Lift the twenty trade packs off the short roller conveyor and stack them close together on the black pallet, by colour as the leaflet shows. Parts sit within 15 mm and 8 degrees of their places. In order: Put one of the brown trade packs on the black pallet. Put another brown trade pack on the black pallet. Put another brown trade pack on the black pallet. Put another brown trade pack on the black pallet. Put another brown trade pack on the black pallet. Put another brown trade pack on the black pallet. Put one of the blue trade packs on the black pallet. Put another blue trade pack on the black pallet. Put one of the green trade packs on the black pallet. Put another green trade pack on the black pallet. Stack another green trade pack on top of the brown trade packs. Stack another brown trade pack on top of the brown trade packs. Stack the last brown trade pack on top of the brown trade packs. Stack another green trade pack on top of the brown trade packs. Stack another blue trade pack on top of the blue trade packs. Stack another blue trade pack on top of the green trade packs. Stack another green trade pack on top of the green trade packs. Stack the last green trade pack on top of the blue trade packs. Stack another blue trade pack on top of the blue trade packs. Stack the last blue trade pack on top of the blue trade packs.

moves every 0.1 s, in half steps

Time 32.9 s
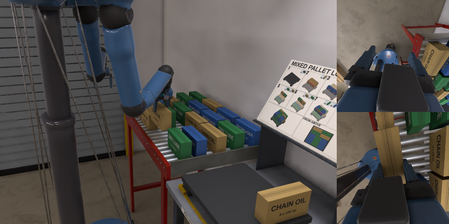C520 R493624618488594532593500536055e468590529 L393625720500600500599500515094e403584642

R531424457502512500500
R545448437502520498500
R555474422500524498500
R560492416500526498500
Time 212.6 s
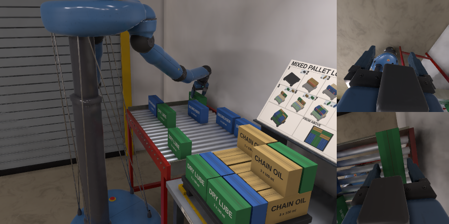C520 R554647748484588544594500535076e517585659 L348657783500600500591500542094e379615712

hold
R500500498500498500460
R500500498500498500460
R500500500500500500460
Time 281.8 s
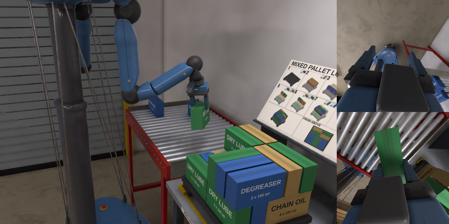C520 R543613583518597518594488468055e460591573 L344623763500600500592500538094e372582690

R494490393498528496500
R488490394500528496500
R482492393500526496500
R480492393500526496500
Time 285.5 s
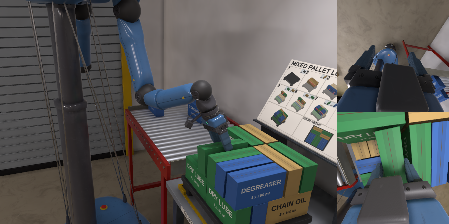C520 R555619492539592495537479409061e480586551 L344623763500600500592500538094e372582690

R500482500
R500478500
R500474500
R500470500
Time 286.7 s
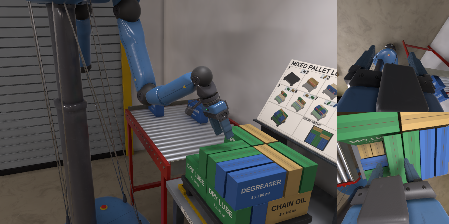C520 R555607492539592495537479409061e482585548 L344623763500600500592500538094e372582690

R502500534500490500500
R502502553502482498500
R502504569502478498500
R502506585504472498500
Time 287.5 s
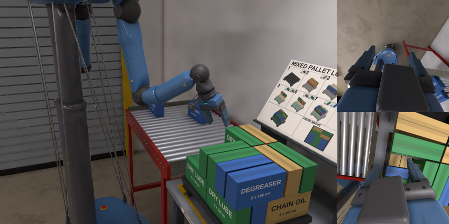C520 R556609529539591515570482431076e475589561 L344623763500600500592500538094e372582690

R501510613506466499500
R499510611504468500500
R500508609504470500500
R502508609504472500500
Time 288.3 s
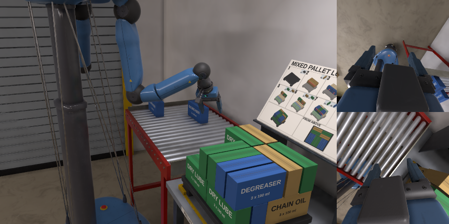C520 R555614578527590534593485466076e466591571 L344623763500600500592500538094e372582690

R498512606502476500500
R498514606502478500500
R496514606502478500500
R498512606502478500500
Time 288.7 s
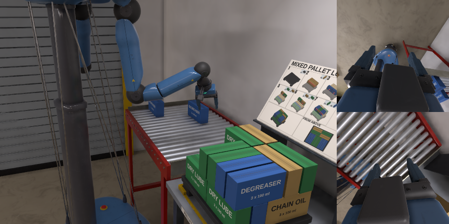C520 R554617602520590539597485483076e466591573 L344623763500600500592500538094e372582690

R498512606502480502500
R498512606502482500500
R498514606502482500500
R498514604502482500500
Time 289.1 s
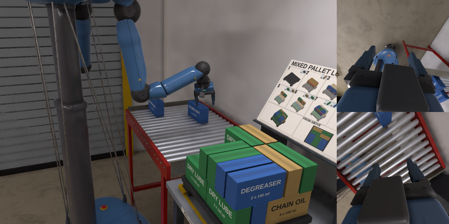C520 R553620625514590541599486498076e471591576 L344623763500600500592500538094e372582690

R498516604502482502500
R500516605502482502500
R502516607500482502500
R500516607500482502500
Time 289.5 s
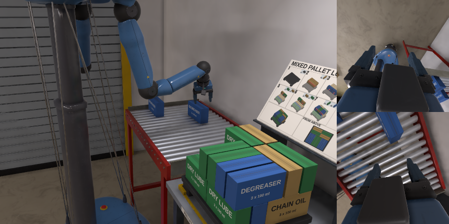C520 R552624649506590543599488512076e479589584 L344623763500600500592500538094e372582690

R500518607502482502500
R500520607502482502500
R498520604500482504500
R497522598499482506500
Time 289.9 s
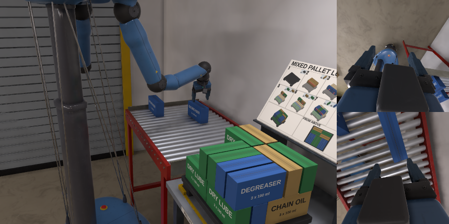C520 R551628672497590543596491526076e489584595 L344623763500600500592500538094e372582690

R498526590499484508500
R501528581499486508500
R502528571499488508500
R501524559497490508500
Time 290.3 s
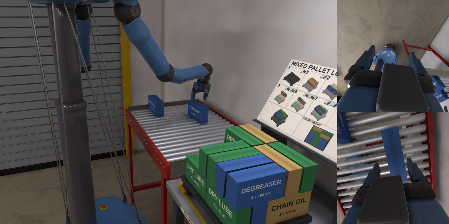C520 R550635689487591540593498536076e499574609 L344623763500600500592500538094e372582690

R501522544497492506500
R501526526
R501532510500498500500
R500534502
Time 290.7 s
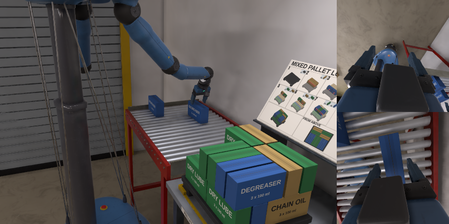C520 R550642694484591539592500539076e505566617 L344623763500600500592500538094e372582690

R500532498
R502524498
R502516498
R500508500
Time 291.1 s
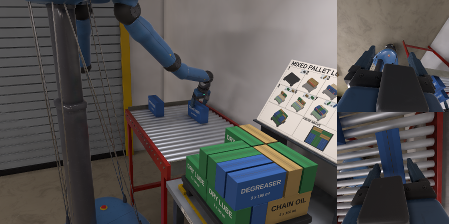C520 R550647694484591539592500539076e507563619 L344623763500600500592500538094e372582690

R500502500
hold
R500498500500500500460
R500500500500500500460
R500500500500500500460
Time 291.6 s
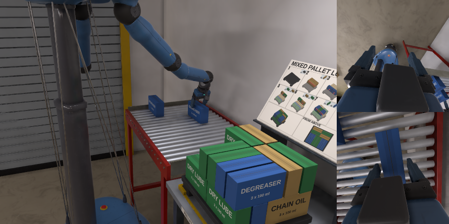C520 R550647694484591539592499539076e507562620 L344623763500600500592500538094e372582690

hold
R498500498500500500460
R498500498500500500460
R500500498500500500490
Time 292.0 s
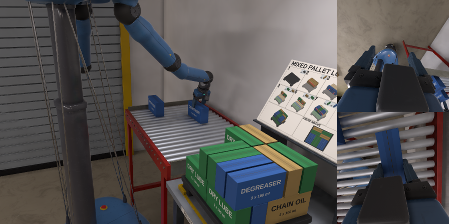C520 R550647694484591539592499539055e507563619 L344623763500600500592500538094e372582690

R500500500500500500490
R500500500500500500490
hold
hold
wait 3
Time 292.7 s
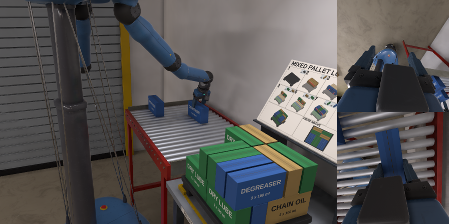C520 R550647694484591539592499539055e507562619 L344623763500600500592500538094e372582690

R500490500
R500482498
R501472488500500500500
R499466470500500502500
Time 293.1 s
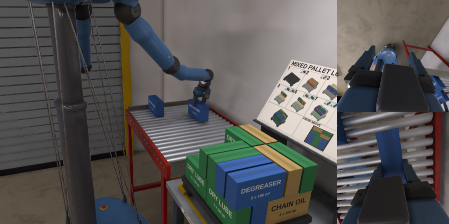C520 R550643692484591538592500539055e505566617 L344623763500600500592500538094e372582690

R499464452498500504500
R499466437498502504500
R498468425498508504500
R498470413498514502500
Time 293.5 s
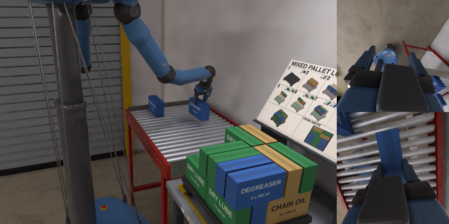C520 R550636677483591537594503535055e499575606 L344623763500600500592500538094e372582690

R501470403500518502500
R502474398500522502500
R502474398500524500500
R500474395500526500500
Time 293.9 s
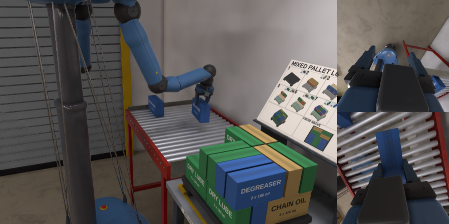C520 R551630655490591539598503518055e490584592 L344623763500600500592500538094e372582690

R498476395500526500500
R498478395500526500500
R496478395500528500500
R494480395500530502500
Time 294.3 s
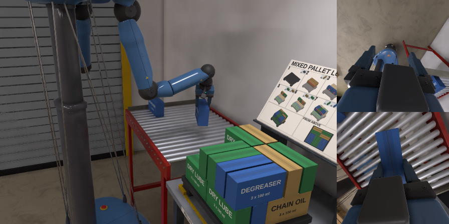C520 R550625631498591541600503497055e479589581 L344623763500600500592500538094e372582690

R494482395500530502500
R492482394500530500500
R488482392500532502500
R486480392498532502500
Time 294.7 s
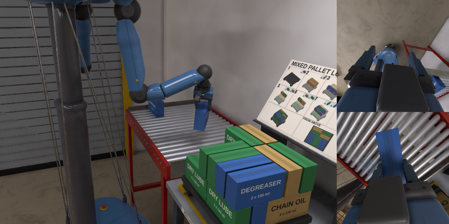C520 R548622608507591540596505474055e469591574 L344623763500600500592500538094e372582690

R484482393498532502500
R482484395498534504500
R482486395498534504500
R482486393498534504500
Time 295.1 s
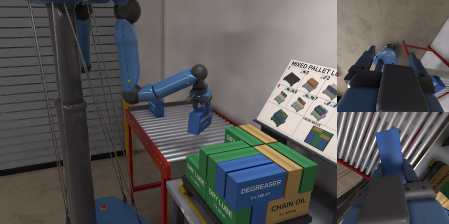C520 R544618584514592536587506450055e462591573 L344623763500600500592500538094e372582690

R478488393500534502500
R478488393498536502500
R480488393498536502500
R480488393496534500500
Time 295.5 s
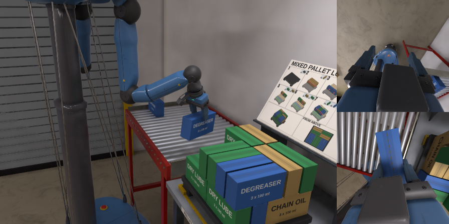C520 R540616561522593530570506429055e459591573 L344623763500600500592500538094e372582690

R482488391494532495500
R486488392493532495500
R490488394491530493500
R493488399487526488500
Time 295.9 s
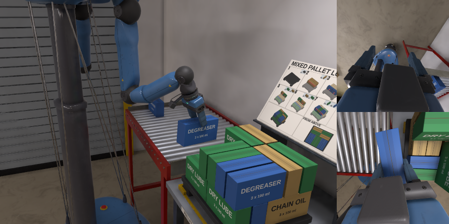C520 R537613538533593519552499415055e460591572 L344623763500600500592500538094e372582690

R497488405483522486500
R502488412481520486500
R509488419483516486500
R517490425487512488500
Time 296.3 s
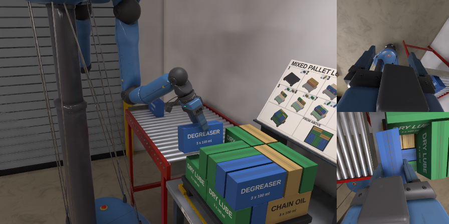C520 R538611520544590503540484410055e461591571 L344623763500600500592500538094e372582690

R527494437491510493500
R536500448494506497500
R539504460496502498500
R534508470
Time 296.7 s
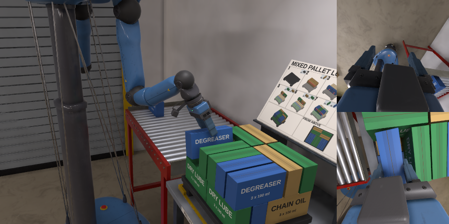C520 R546612509546589498536479409055e467591564 L344623763500600500592500538094e372582690

R525516479
R516522488
R509520493
R504518496
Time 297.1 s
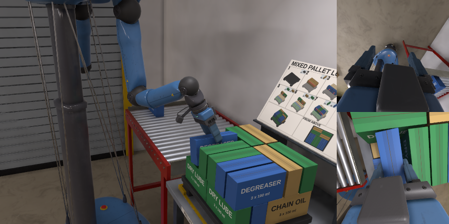C520 R549617506546589498536479409055e469590562 L344623763500600500592500538094e372582690

R502514498
R500508498
R500506498
hold
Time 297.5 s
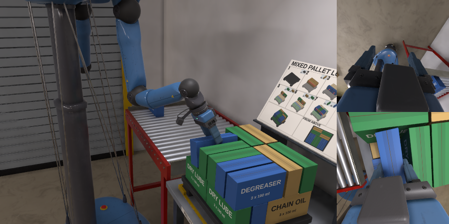C520 R550618506546589498536479409055e470590562 L344623763500600500592500538094e372582690

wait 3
R500506500500500500514
R500506500498500500506
hold
hold
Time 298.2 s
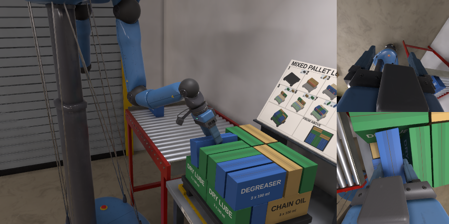C520 R550618506546589498536479409055e469590562 L344623763500600500592500538094e372582690

hold
hold
R500498500
R500492502
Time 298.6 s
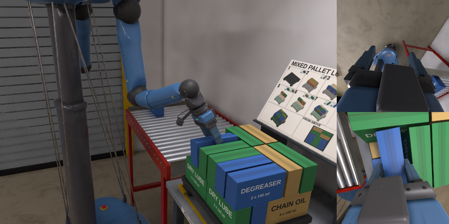C520 R550619506546589498536479409061e469590562 L344623763500600500592500538094e372582690

R500486500
R500482500
R500480500
R500476500
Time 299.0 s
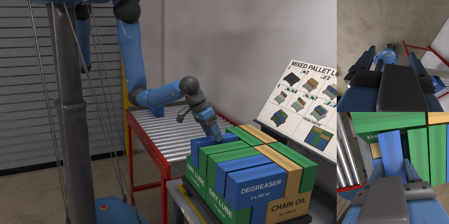C520 R550616506546589498536479409061e470590562 L344623763500600500592500538094e372582690

R500470500
R502466500
R502468500
R500472500
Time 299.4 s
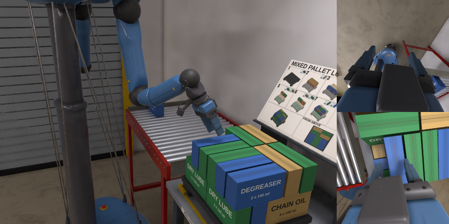C520 R550609506546589498536479409061e472590560 L344623763500600500592500538094e372582690

R500480500
hold
hold
hold
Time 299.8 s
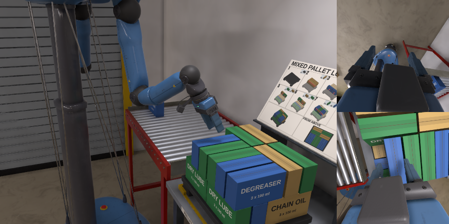C520 R550606506546589498536479409061e473589559 L344623763500600500592500538094e372582690

R498500514502496500515
R496500534502490502500
R496504554504482504500
R494508570506478505500
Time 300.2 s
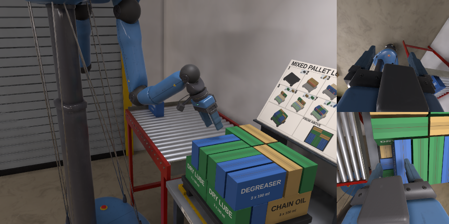C520 R549607515544590504545482413070e471590561 L344623763500600500592500538094e372582690

R494512588506472505500
R493512600506466505500
R492514608505464507500
R491514612505464509500
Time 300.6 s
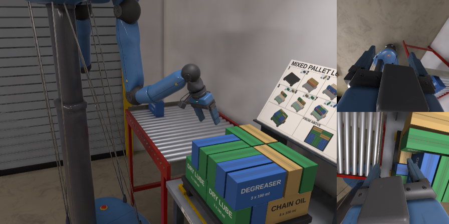C520 R547610538537591517566487426076e467591568 L344623763500600500592500538094e372582690

R489514612505464509500
R489514610505464507500
R488516609505464509500
R486514609503464508500
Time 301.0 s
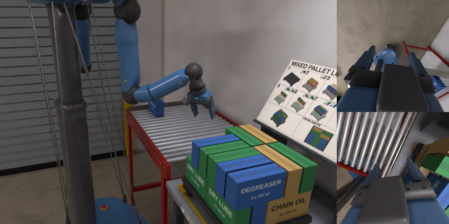C520 R544613562525593528585494447076e462591572 L344623763500600500592500538094e372582690

R486512609501464506500
R484510609501464506500
R481508611501466506500
R480508608501468506500
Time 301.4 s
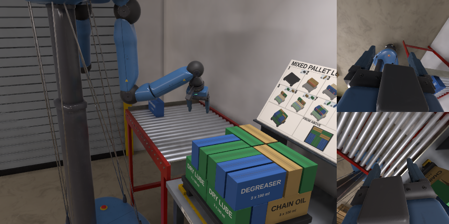C520 R540615586512594533596498471076e459591573 L344623763500600500592500538094e372582690

R478508606502468504500
R476506606502470502500
R472504605502472502500
R468504603502472502500
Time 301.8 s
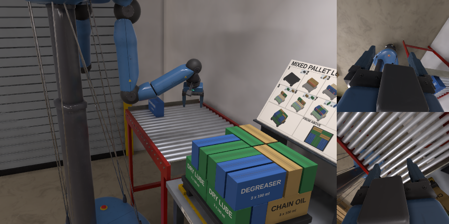C520 R534617609502594534600500493076e460591573 L344623763500600500592500538094e372582690

R466504603500476500500
R464506603500480500500
R462508602502482500500
R462512600502482500500
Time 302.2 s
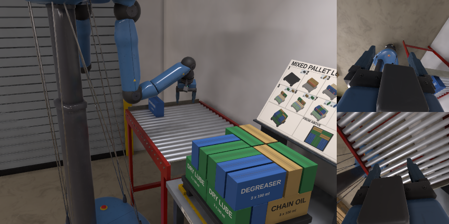C520 R525619632497594534600500509076e462591574 L344623763500600500592500538094e372582690

R460514600502484500500
R459514598502488500500
R457516598502490500500
R457516598502490500500
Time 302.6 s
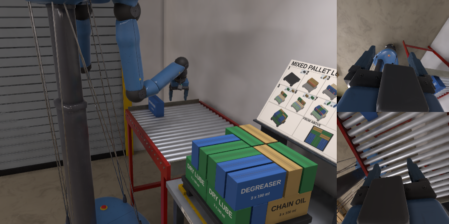C520 R515623653494594533598500519076e465591578 L344623763500600500592500538094e372582690

R457516598502490500500
R455518597502492500500
R455518595502494500500
R455518595502494500500
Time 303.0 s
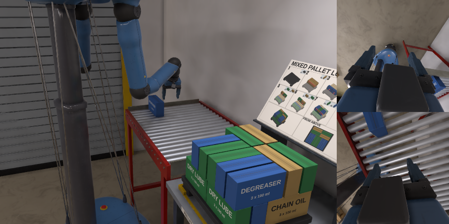C520 R505627674492594533597500525076e468590587 L344623763500600500592500538094e372582690

R455518597502494500500
R455520597500494500500
R455522595500496500500
R455522595502496500500
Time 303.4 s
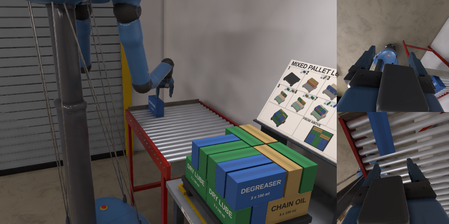C520 R494632695490594532596500529076e471586600 L344623763500600500592500538094e372582690

R455520594502494500500
R460518588
R463514576502496500500
R466512567502496500500
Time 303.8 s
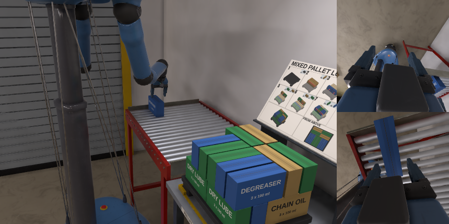C520 R485636713489594532594500533076e471580615 L344623763500600500592500538094e372582690

R474510555
R481512542500498500500
R489520525
R497530510
